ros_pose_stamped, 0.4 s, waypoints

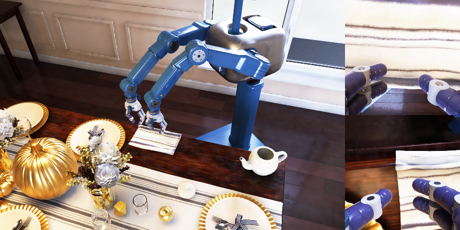R 662 -45 65, -5 11 -99, -69 71 11, 24, tips 0 -21 145, 12 20 147, -12 20 146. L 584 57 55, -7 -8 -99, 69 -72 1, 36, tips 0 27 145, 12 -26 147, -12 -26 147. Camera 1003 1125 1220, -32 -66 -68, -89 46 -2
right_pose: {position: {x: 0.6618, y: -0.0449, z: 0.0654}, orientation: {x: 0.373, y: -0.926, z: -0.058, w: 0.001}}
right_gripper: {position: 0.0238}
right_thumb: {thumb_x: 0.0000, thumb_y: -0.0213, thumb_z: 0.1452}
right_index: {index_x: 0.0115, index_y: 0.0196, index_z: 0.1470}
right_middle: {middle_x: -0.0115, middle_y: 0.0197, middle_z: 0.1462}
left_pose: {position: {x: 0.5841, y: 0.0574, z: 0.0550}, orientation: {x: 0.926, y: 0.373, z: -0.049, w: 0.024}}
left_gripper: {position: 0.0359}
left_thumb: {thumb_x: 0.0000, thumb_y: 0.0271, thumb_z: 0.1453}
left_index: {index_x: 0.0115, index_y: -0.0261, index_z: 0.1468}
left_middle: {middle_x: -0.0115, middle_y: -0.0257, middle_z: 0.1468}

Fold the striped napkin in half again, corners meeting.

right_pose: {position: {x: 0.6618, y: -0.0450, z: 0.0656}, orientation: {x: 0.373, y: -0.926, z: -0.058, w: 0.001}}
right_thumb: {thumb_x: 0.0000, thumb_y: -0.0210, thumb_z: 0.1460}
right_index: {index_x: 0.0115, index_y: 0.0200, index_z: 0.1471}
right_middle: {middle_x: -0.0115, middle_y: 0.0205, middle_z: 0.1469}
left_pose: {position: {x: 0.5800, y: 0.0545, z: 0.0166}, orientation: {x: 0.925, y: 0.379, z: -0.042, w: 0.001}}
left_gripper: {position: 0.0360}
left_thumb: {thumb_x: 0.0000, thumb_y: 0.0272, thumb_z: 0.1452}
left_index: {index_x: 0.0115, index_y: -0.0265, index_z: 0.1467}
left_middle: {middle_x: -0.0115, middle_y: -0.0258, middle_z: 0.1467}
